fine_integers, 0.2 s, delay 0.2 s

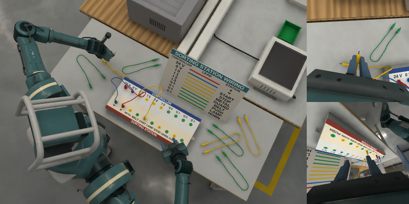R 359 -206 186, 17 62 -77, -96 26 0, 50. L 428 383 108, 40 3 -92, 6 -100 0, 11. Base. Camera 179 -304 1511, 18 22 -96, 79 -61 1
35929,-20567,18623,-15360,20089,5574,4964,42828,38321,10759,-30583,-877,-6383,1067,0,0,0

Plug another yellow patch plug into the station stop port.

35959,-20583,18633,-15361,20087,5568,4964,42803,38246,11225,-31032,2801,-6194,0,-1,10,-2
